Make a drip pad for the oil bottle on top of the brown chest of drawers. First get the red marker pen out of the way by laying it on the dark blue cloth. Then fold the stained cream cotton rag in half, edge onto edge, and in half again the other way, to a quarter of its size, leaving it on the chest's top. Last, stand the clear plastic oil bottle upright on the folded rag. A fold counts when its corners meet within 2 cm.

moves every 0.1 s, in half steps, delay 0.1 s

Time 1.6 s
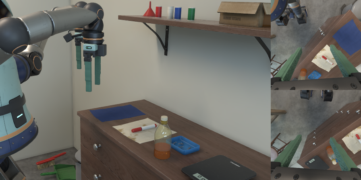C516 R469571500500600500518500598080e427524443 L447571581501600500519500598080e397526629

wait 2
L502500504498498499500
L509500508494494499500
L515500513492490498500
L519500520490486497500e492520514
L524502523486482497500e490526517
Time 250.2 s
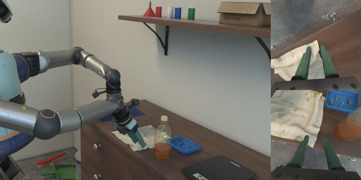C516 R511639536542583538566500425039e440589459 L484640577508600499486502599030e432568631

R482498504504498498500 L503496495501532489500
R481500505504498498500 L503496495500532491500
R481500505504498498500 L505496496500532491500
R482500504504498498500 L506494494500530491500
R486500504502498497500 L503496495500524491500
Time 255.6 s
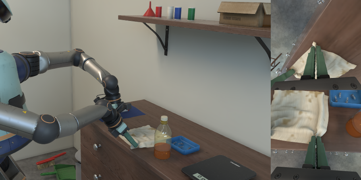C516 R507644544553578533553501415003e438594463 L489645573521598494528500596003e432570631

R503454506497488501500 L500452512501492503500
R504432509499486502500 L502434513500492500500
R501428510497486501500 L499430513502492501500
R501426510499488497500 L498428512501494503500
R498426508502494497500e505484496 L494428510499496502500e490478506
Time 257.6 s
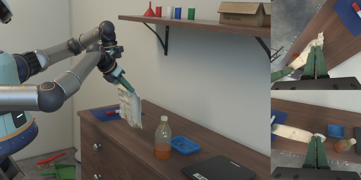C516 R501588551555570545563500423003e443569461 L484588580520598496520500598003e428558633

hold
hold
hold
hold
hold
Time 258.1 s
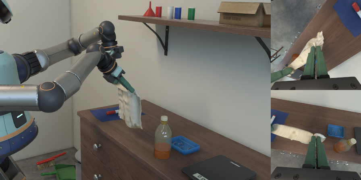C516 R501588551555570545563500423003e443569461 L484588580520598496520500598003e428558633

hold
R500500500
hold
hold
hold
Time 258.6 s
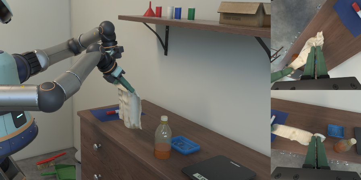C516 R501588551555570545563500423003e443569461 L484588580520598496520500598003e428558633

hold
hold
hold
hold
hold
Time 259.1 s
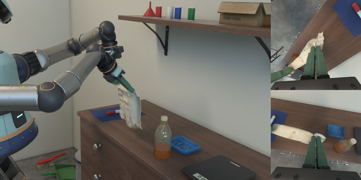C516 R501588551555570545563500423003e443569461 L484588580520598496520500598003e428558633

hold
hold
hold
hold
hold
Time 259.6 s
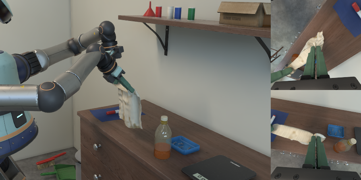C516 R501588551555570545563500423003e443569461 L484588580520598496520500598003e428558633

hold
hold
hold
hold
hold
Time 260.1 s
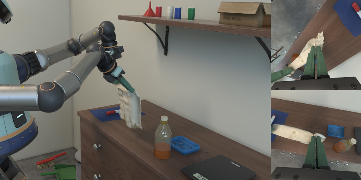C516 R501588551555570545563500423003e443569461 L484588580520598496520500598003e428558633

hold
hold
hold
hold
hold
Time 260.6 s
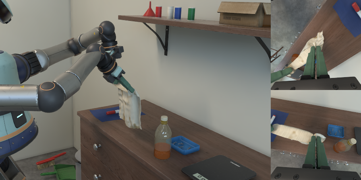C516 R501588551555570545563500423003e443569461 L484588580520598496520500598003e428558633

hold
hold
hold
R490506497501502498500 L492506498500504500500
R479510493 L482512495
R474514490500504500500 L478514494500506500500
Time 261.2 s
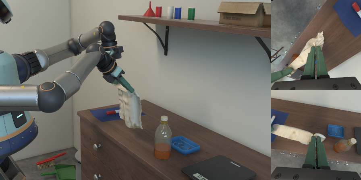C516 R500589551556570545563500422003e443570459 L483589580520598496521500598003e427558633

R472516489500506500500 L478514494500506500500
R471516490500506500500 L478516494500506500500
R471518490500504500500 L478518494500506500500
R476522493500504500500 L480522498500506500500
R483526497500504500500 L486526501500506500500
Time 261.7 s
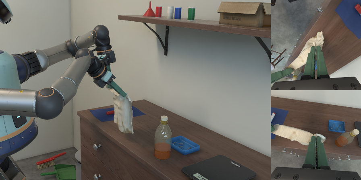C516 R492593548558569543559500419003e443573455 L477594578520598495527500596003e423561636

R494530503 L494530506
R502532508 L502532508
R509532512 L509532512
R514530512 L514530515
R517528514 L518528517
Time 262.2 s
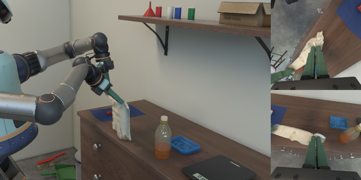C516 R492600550559569542558500418003e443577457 L477601580520598494529500596003e421563637

R521526516 L520528518
R522526517 L521528519
R525528516 L522526517500498500500
R525528516 L521528516
R523526516501498498500 L521528516503498499500
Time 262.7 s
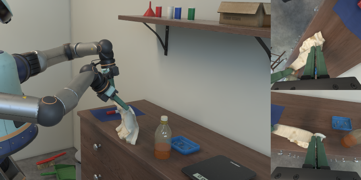C516 R497608554559569542558500418003e442580462 L482609585519598494528500596003e420565638

R518524513 L517524514
R516520509500498500500 L515520511500498500500
R510512506 L507512508500498500500
hold
hold
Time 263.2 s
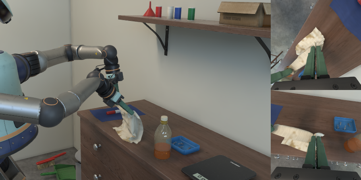C516 R502614558558569543559501419003e441582466 L486615588519598495527500596003e420566637

L500500500
L502502501
R507506504498498499500 L506506506
R514512508 L511512509500498500500
R517518510 L516518512500496500500
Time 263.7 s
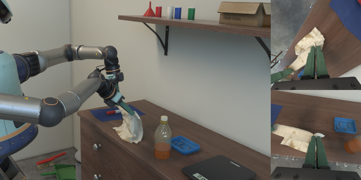C516 R503615558558569543560500420003e441582466 L487616588520598495527500596003e420566637

R519520511499498502500 L519520515
R518520513 L519520515501498498500
R518520513 L517520514e502496497
R517520510499500497500 L515520513
R514518508 L514516512
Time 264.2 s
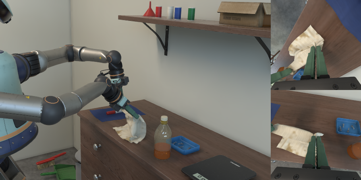C516 R508620562557570543561500420003e440583472 L492621592520598495525500597003e421566637

R509510505 L507512508
hold
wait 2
R501502498
R503498499501500498500 L502496501
R508492502506498494500 L505490503500498500500
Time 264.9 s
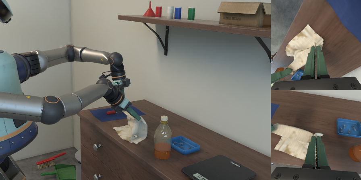C516 R509622563558569543561499420003e439584475 L493623593520598495525500597003e422566637

R513486505508496491500 L510484503500496500500
R518486505510496487500 L511484504499494502500
R519486506510494487500 L513484505499494502500
R519486506508494491500 L513484505502494501500
R519486506507494492500 L511486504503492499500
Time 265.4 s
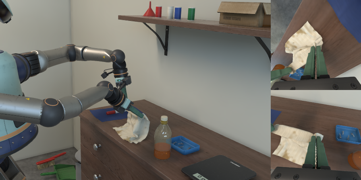C516 R513619565562560551564500423003e439585473 L496619594520598495521501598003e424565635

R517486507507492492500 L510488503500494500500
R514490503506494494500 L509492505500496500500
R509496500 L505496503
hold
hold
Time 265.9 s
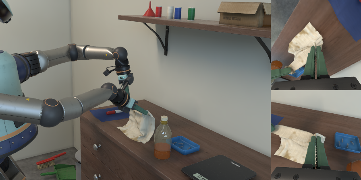C516 R517616566562555556567500426003e439585473 L499617595520598496517500599003e426565635

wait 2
R506500494 L505504496500498500500
R513502489 L510506490
R517504487 L515506486
R514504487 L514506487
R509502492 L508504493
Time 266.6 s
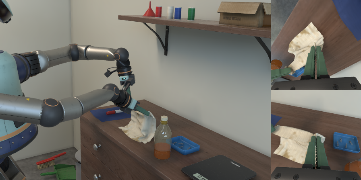C516 R519617564562555556567500426003e439585473 L501618592521598496516500599003e429564633

hold
hold
hold
R494504494495502504500 L493504496
R488510489492506509500 L485508489
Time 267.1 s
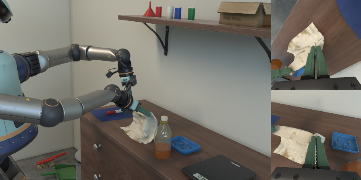C516 R520617563562555556567500426003e439585473 L502619591521598496516500599003e429564633

R486514485490508510500 L484512488502500501500
R486518485491508508500 L485516489
R489522487492508509500 L487520490
R490524490492506509500 L489522491
R492522491493506508500 L490522494
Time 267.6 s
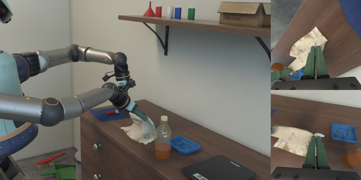C516 R516622559560566546561500421003e439584473 L497624588520598497516500599003e428566633

R493520492494506506500 L491518495
L495512497
R499504497
hold
hold
hold
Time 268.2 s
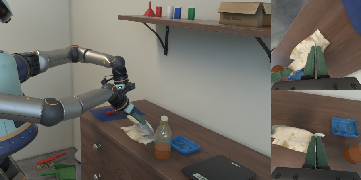C516 R515625558559568543559500419003e439585474 L496626587520598497516500599003e428566634

R503510502501500498500 L500510504
R505520503503500495500 L502520505500498500500
R506526506504500493500 L503526506
R506528506506502494500 L501528507
R504528505507502492500 L501528507500498500500
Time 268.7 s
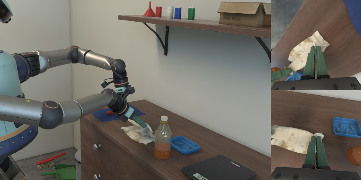C516 R516630559561565545559500419003e438587474 L497631588520598497515500599003e428567634

R504528505505500491500 L502530508
R507526504504500493500 L503528506502498501500
R505524503503502495500 L502524505502498501500
R503514502502502497500 L500514504
hold
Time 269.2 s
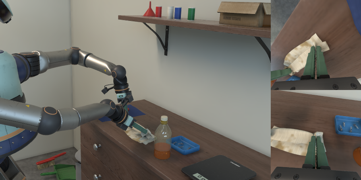C516 R517636561565560547558500419003e436592475 L497638589520598497514500599003e428569634

hold
R501500498
R501498498 L499498502
R498486496500498500500 L498486499
R496472495498496499500e505496487 L497472498e496486502
R492458493497496501500e511482476 L493458496
R491452492499494502500 L491452495500502500500
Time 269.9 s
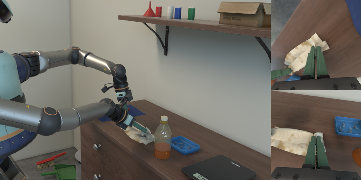C516 R516634561565559548559500420003e437592473 L497635589520598497514500599003e428568634

R489446491499494502500 L491448495
R487442490497494501500 L491444492500502500500
R484444488497494501500 L484446491500504500500
R480446486498496503500 L483448490
R477448484498500503500 L479450488502502501500
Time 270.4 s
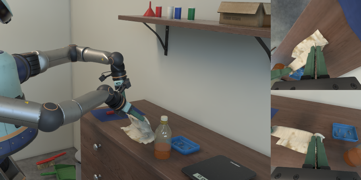C516 R513619558561561550564500423003e440586466 L494620587521598497516500599003e426565635

R475452484496502502500 L476452486502502501500
R471452482496502502500 L475454484500504500500
R469452482498502503500 L472456484e496482500
R467454481498504503500 L469454482499504502500e495482502
R468456480496504502500 L470456483
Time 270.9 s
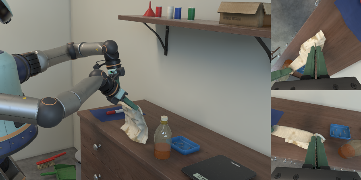C516 R505606554560564549563500422003e442579460 L487607583521598496518500598003e424562635

R470460483496502502500 L475460484502502501500
R475464484498502503500 L477464484502502501500
R480472486498502503500 L480472486
R484480491 L486480492500502500500
R493490496
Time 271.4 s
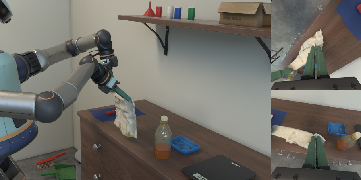C516 R497595549559566546561500421003e443573455 L480596579521598496520499598003e425559635

hold
R500500500
L500500500
hold
hold
